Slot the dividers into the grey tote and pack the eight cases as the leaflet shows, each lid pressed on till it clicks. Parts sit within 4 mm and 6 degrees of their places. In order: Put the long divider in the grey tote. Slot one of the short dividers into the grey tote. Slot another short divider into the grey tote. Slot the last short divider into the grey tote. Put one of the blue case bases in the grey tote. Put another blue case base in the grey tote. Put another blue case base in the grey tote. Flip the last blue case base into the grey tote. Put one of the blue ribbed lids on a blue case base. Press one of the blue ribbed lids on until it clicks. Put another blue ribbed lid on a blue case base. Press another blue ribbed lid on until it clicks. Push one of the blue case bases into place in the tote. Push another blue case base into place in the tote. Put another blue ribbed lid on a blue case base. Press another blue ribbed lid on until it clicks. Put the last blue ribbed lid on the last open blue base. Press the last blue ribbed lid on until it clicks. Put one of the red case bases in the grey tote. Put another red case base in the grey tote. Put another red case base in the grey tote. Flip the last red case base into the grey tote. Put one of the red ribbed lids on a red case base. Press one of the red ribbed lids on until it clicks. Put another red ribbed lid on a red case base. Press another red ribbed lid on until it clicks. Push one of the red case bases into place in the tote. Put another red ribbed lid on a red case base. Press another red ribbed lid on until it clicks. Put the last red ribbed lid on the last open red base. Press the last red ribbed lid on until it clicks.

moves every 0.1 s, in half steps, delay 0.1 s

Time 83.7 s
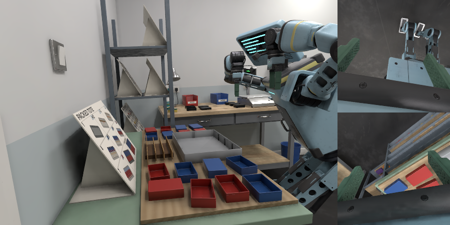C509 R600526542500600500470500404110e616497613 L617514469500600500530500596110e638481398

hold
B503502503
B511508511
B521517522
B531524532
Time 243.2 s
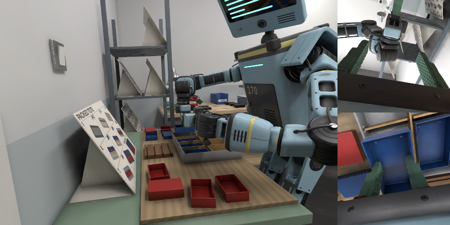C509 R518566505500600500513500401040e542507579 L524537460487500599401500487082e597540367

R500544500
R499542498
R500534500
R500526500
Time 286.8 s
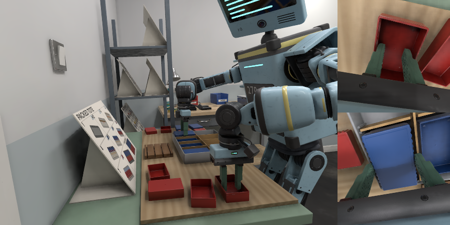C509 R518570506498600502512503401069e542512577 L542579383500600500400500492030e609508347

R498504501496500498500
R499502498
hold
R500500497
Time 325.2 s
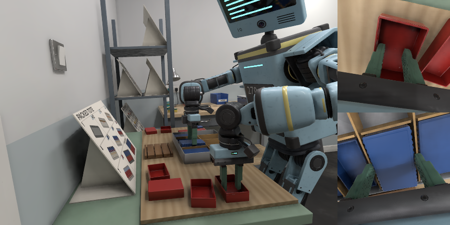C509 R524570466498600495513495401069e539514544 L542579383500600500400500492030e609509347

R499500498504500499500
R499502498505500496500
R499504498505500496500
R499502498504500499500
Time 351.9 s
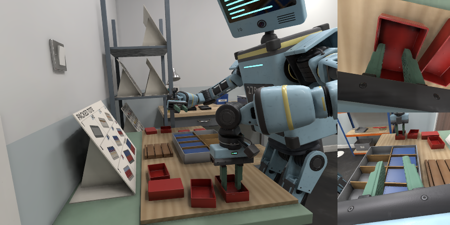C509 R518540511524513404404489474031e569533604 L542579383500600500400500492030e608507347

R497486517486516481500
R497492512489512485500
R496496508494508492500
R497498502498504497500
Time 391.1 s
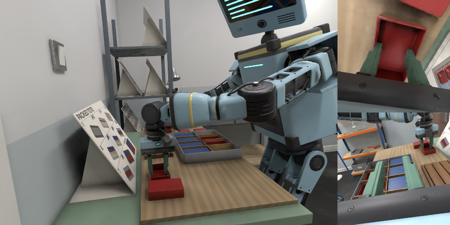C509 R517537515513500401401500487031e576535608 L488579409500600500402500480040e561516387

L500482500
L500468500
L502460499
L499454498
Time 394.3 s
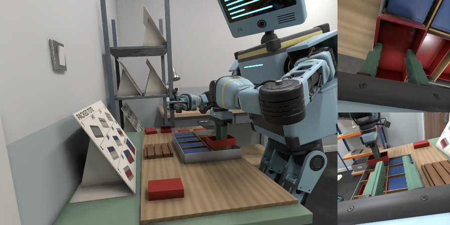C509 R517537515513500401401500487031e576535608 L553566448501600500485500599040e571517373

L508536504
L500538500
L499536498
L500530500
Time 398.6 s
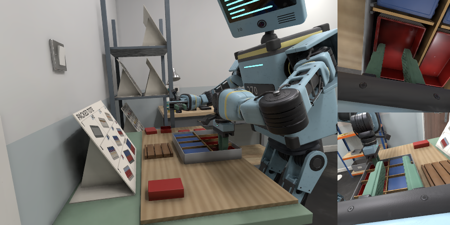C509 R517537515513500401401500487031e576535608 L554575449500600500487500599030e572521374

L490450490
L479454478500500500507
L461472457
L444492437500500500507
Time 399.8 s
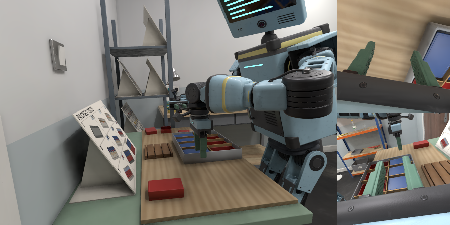C509 R517537515513500401401500487031e576535608 L524566417500600500488500599062e579510363

L434504429
L434504429498500501507
L433502428
L434504427500502503504
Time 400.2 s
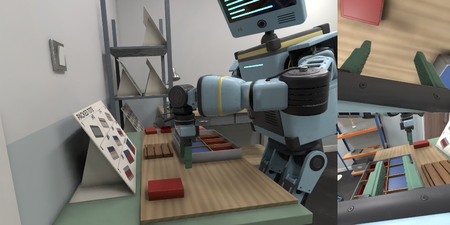C509 R517537515513500401401500487031e576535608 L509566401501600500489500599075e577509364

L439512433
L449522443
L468532466
L486538488
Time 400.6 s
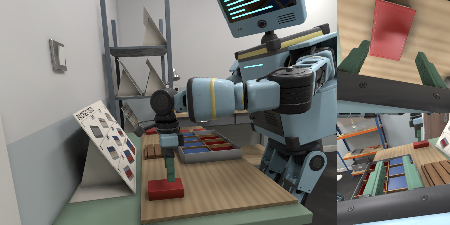C509 R517537515513500401401500487031e576535608 L496569386500600501490499599079e572509369

L497538500
L500536503
L500528500
L500518500
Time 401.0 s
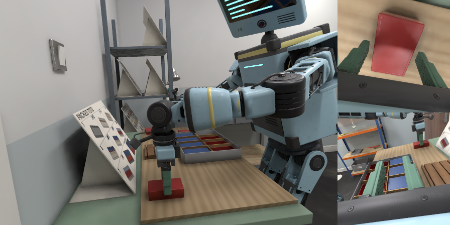C509 R517537515513500401401500487031e576535608 L495577385500600500490500599079e570512372

L500508500
hold
hold
L500500500500500500479
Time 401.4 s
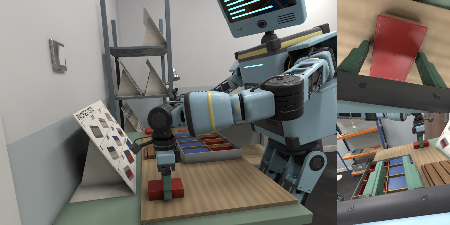C509 R517537515513500401401500487031e576535608 L495579385500600500490500599079e570513372

hold
hold
hold
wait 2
L500492500
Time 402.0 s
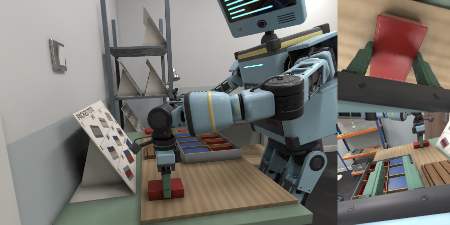C509 R517537515513500401401500487031e576535608 L495579385500600500490500599064e570513372

L500480500
L500464500
L500456500
L501450502
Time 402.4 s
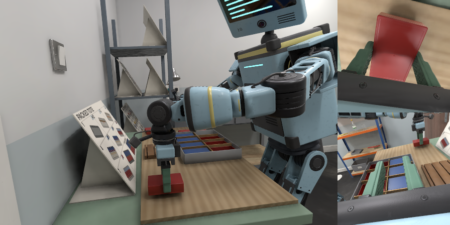C509 R517537515513500401401500487031e576535608 L495574385500600500490500600064e570511371

L501450509502498496500
L508454524510492490500
L514462539517484485500
L518474549518482484500
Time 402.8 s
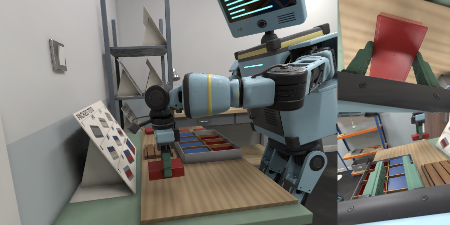C509 R517537515513500401401500487031e576535608 L496564388504600505485496599064e570507371

L519482553521480485500
L518486556523480484500
L518486556524480482500
L518488556523480481500
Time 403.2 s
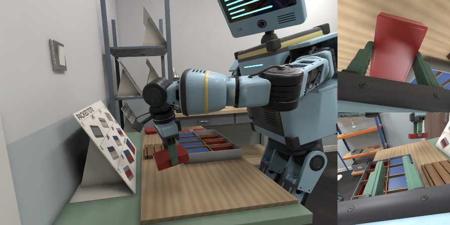C509 R517537515513500401401500487031e576535608 L500559401515596524467482593064e568508373

L519488553521480482500
L519486553523480484500
L516486553523480484500
L516488553523480484500
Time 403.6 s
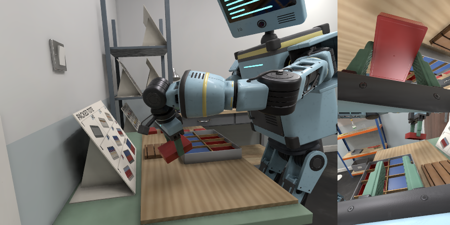C509 R517537515513500401401500487031e576535608 L504556412522589540453473584064e568510374

L516486553523480484500
L516486553524480482500e508512497
L516486553523480481500
L516484553521480482500
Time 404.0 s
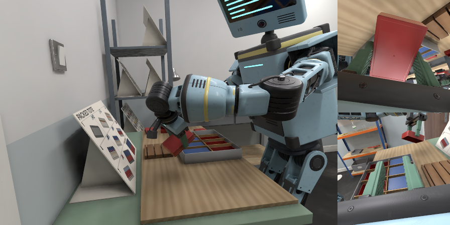C509 R517537515513500401401500487031e576535608 L508554423525577558437468570064e569513374

L515484551523480484500
L514484549523480484500
L514484549523480484500
L515484551523480484500
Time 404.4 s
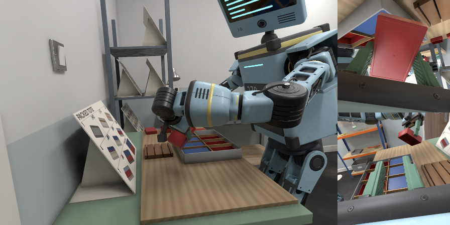C509 R517537515513500401401500487031e576535608 L511550434525563574423467554064e571517373

L514484554523480484500
L513484552523480484500
L513484552523480484500
R501500492 L514484549523480484500
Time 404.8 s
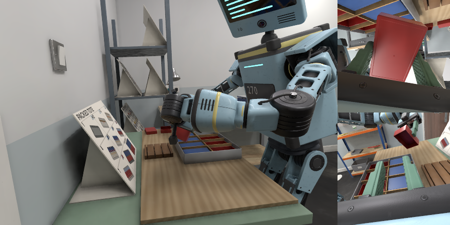C509 R517537515513500401401500487031e576535608 L514547446519547586412470536064e575523372

R503500483 L514484549524480482500
R504500472 L515484551524480482500
R507500465 L515484551523480484500
R508500460 L514484549523480484500
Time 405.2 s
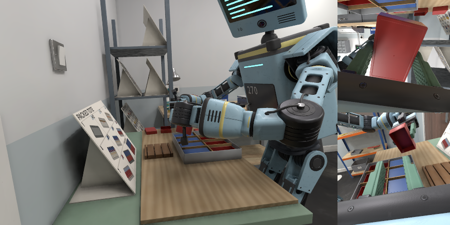C509 R518537510513500401401500487031e575536607 L517543457511529595404478517064e580529371

R505500456e485506483 L512484551523480484500
R504502458e485504483 L512484551521480482500
R507502458e487508482 L513484548521480482500
R507500458e487508482 L512484543521482485500e517522503
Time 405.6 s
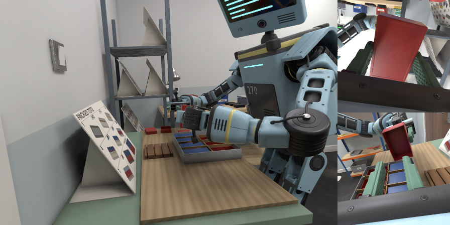C509 R519537501513500401401500487031e572538603 L520539468498512599401490500064e585536371

R505500456e487508479 L510488537518484487500
R505500456e486508478 L506492528513488491500
R507502458e486508478 L503496518508492494500
R507502458e486508478 L500498507505496496500
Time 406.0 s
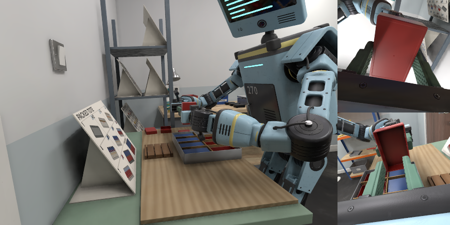C509 R520537491513500401401500487031e569539599 L522537476488501599401499488064e588540372

R507500458e486506478
R505502459e488506477
R505502462e488506477
R504498468e487504479 L500500500
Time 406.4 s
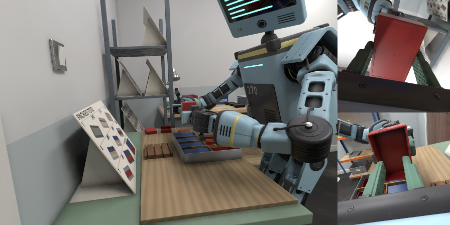C509 R521537482513500401401500487031e567541594 L522537476487500599401500487064e589541373

R503500470e490504483
R502500476e491502484
R504500478e492502486
R503502483e495502489
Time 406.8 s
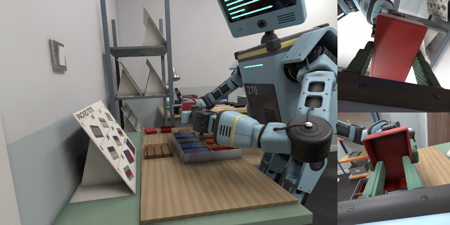C509 R522537476513500401401500487031e564542590 L522537476487500599401500487064e589541373

R500502490e497502492
Re498500497
hold
hold
hold
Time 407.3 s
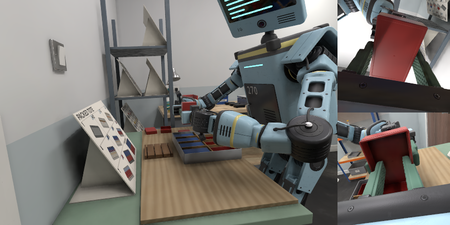C509 R522538474513500401401500487031e563542588 L522537476487500599401500487064e589541373

R500500500500500500514
hold
hold
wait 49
L503500500500502500518
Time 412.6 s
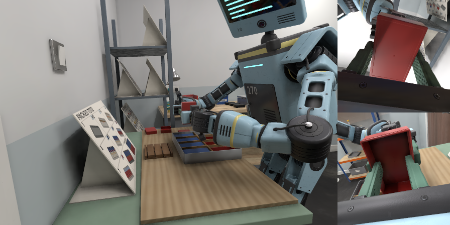C509 R522538474513500401401500487040e563542588 L522537476487500599401500487064e589541373

hold
L500500500
hold
hold
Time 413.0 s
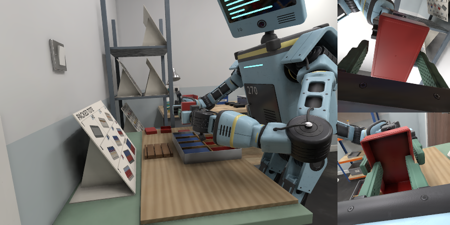C509 R522538474513500401401500487040e563542588 L522537476488500599401500488082e589541373

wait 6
R499498516 L501500492
R499498533501498502500 L503502483
R504504536506492508500 L503500473
R511510532512486516500 L504498465
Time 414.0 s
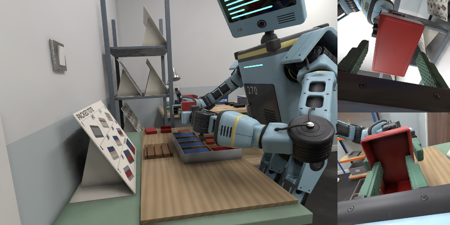C509 R522537478514501401401499486040e564541591 L522537474488500599401500488082e590541372

R515512524515482521500 L505498459
R519512516516480523500 L507502458
R518514511516480523500 L505500462
R518514514518480521500 L502500466
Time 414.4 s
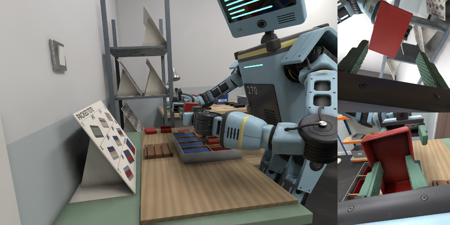C509 R525540483525514404404488474040e562537593 L523537466488500599401500488082e594539368

R518512514518480521500 L501500474
R518510514516480523500 L501502484
R518510514516480523500 L501500494
R518512514518480521500
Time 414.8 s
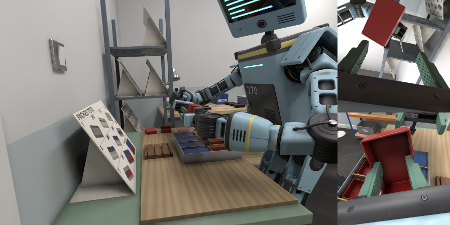C509 R529542486535531411413477458040e559531594 L524537460488500599401500488082e597538365

R517512513518480521500
R515512514518480521500
R516512515516480523500
R516512515516480523500 L500500500
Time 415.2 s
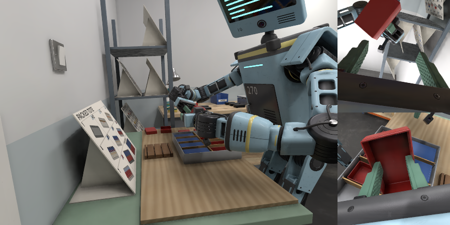C509 R533545489541548423425470442040e556526593 L524537460488500599401500488082e597538365

R515510517516480523500
R513510515518480521500
R513512515518480521500e485472496
R512512516516480523500
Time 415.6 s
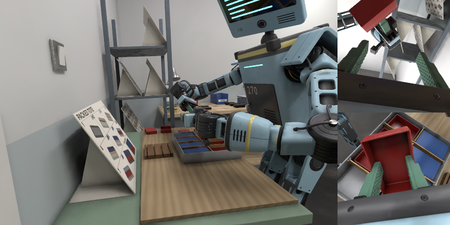C509 R536548493542565436440467427040e553522593 L524537460488500599401500488082e597538365

R513510518516480523500
R515510517518480521500
R513510518518480521500
R512510516516480523500
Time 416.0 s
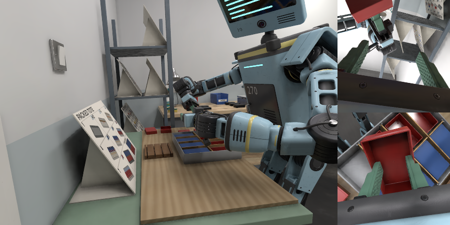C509 R539550496538579452458469415040e550517592 L524537460488500599401500488082e597538365

R512508516516480523500
R513508518518480521500
R510508517518480521500
R509508516516482523500
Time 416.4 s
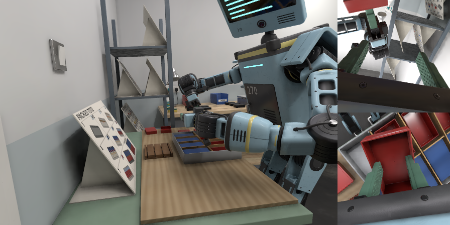C509 R542552501529591471479476405040e547512590 L524537460488500599401500488082e597538365

R509508516516482523500
R512508516518480521500
R511508515518480521500
R509508516516480523500
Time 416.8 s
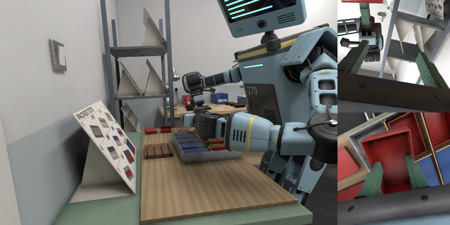C509 R544554504517597484494485401040e546509588 L524537460488500599401500488082e597538365

R511516519516480523500
R513526521515482521500
R511544515509488513500
R508558511505496504500
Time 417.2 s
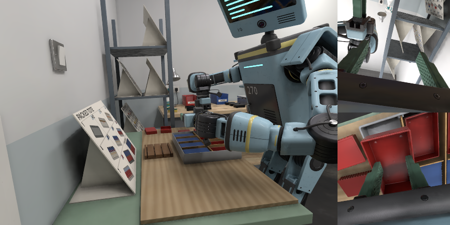C509 R546558508502600498510498401040e544508585 L524537460488500599401500488082e597538365

R506556508
R501544504500500500500
R500538500
R500536500
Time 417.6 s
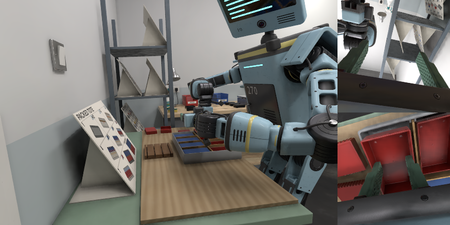C509 R547569509500600500512500401040e546513586 L524537460488500599401500488082e597538365

R499530498
R499520498
R500512500
R500506500
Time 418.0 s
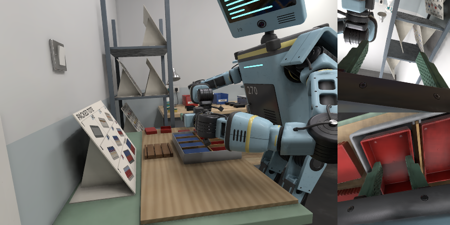C509 R547576509500600500512500401040e547517586 L524537460488500599401500488082e597538365

hold
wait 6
R499500498
R499502498
hold
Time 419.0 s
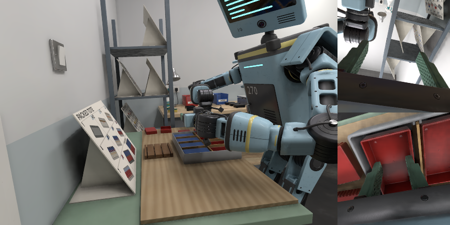C509 R547576509500600500512500401040e547517586 L524537460488500599401500488082e597538365

R500504500
R499504498
R499504498
R502504499
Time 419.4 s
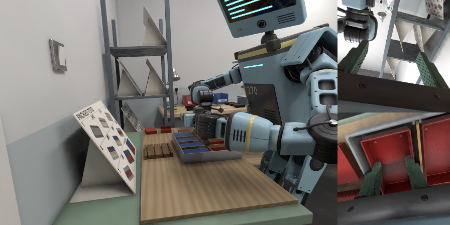C509 R547577509500600500512500401040e547518585 L524537460488500599401500488082e597538365

R502504499
R500504500
hold
hold
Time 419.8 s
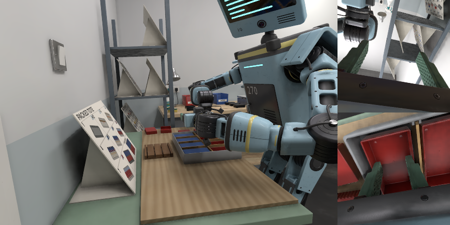C509 R547578509500600500512500401040e547518585 L524537460488500599401500488082e597538365

hold
R502500499500500500490
hold
hold
hold
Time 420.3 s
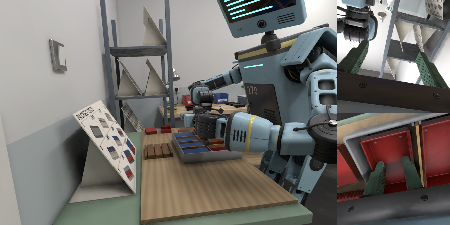C509 R547578508500600500512500401030e547518585 L524537460488500599401500488082e597538365

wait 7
R498492501
R500480503
R500464503
R498454501
R491454509500508500500
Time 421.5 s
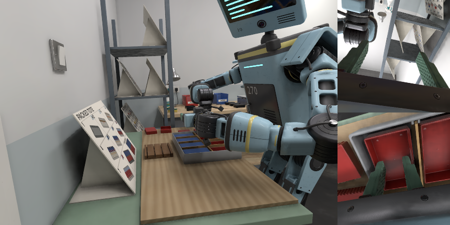C509 R547574509500600500512500401030e547516586 L524537460488500599401500488082e597538365

R481460519500516500500e501470519
R468476531500524500500
R461492538500532500500
R460502544500534500500
